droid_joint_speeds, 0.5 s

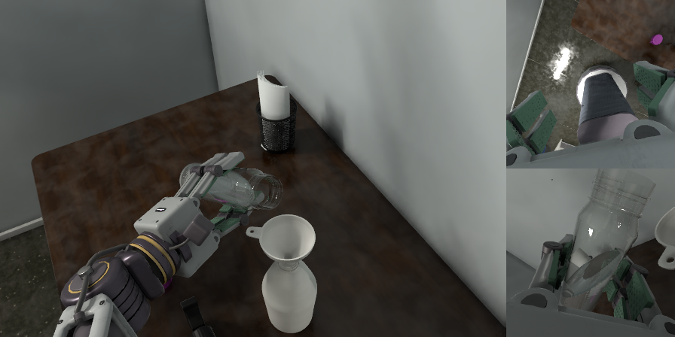R joints 64 105 -91 132 -29 -48 -1, 539 -518 225, 96 -28 -9, -21 -45 -87, 53. L joints 126 15 -91 76 -57 106 -115, 507 -18 491, 0 0 -100, 0 -100 0, 112. Torso joints 202. Camera 145 -721 711, 63 28 -72, 33 -94 -8

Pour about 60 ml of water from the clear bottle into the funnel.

[0.02, 0.03, -0.05, 0.00, -0.11, 0.02, 0.29, 0.59, 0.00, 0.00, 0.00, 0.00, 0.00, 0.00, 0.00, 0.00, 0.000]
